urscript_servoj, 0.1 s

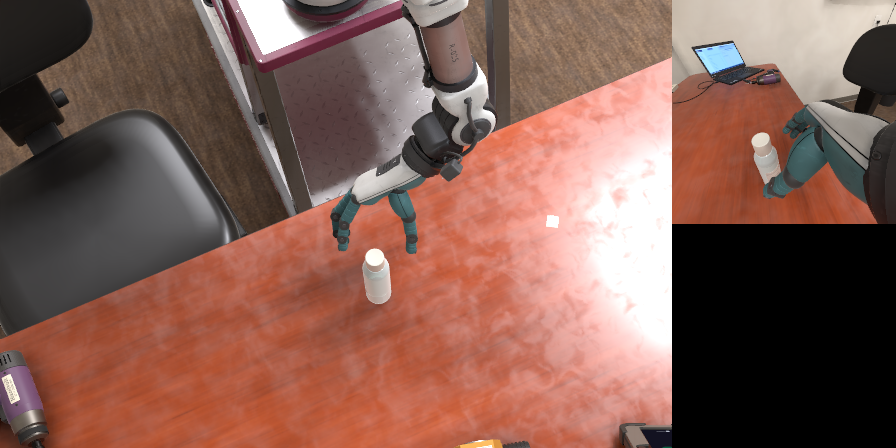R joints -1 33 8 133 -82 55 -146, 728 -214 863, 53 -29 -80, -49 -87 0, 83, tips 15 -3 124, 21 96 126, 4 96 125, -12 96 122. Camera 1298 -404 2326, -39 9 -92, 39 92 -7
servoj([-0.0179, 0.5758, 0.1323, 2.3178, -1.4306, 0.9655, -2.5490])
rq_move(34)
set_thumb([0.015, -0.003, 0.124])
set_index([0.021, 0.096, 0.126])
set_middle([0.004, 0.096, 0.125])
set_ring([-0.012, 0.096, 0.122])

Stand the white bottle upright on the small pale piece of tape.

servoj([-0.0091, 0.6507, 0.1122, 2.2711, -1.4800, 0.9510, -2.5153])
rq_move(43)
set_thumb([0.015, 0.000, 0.124])
set_index([0.021, 0.095, 0.126])
set_middle([0.004, 0.094, 0.125])
set_ring([-0.012, 0.094, 0.122])
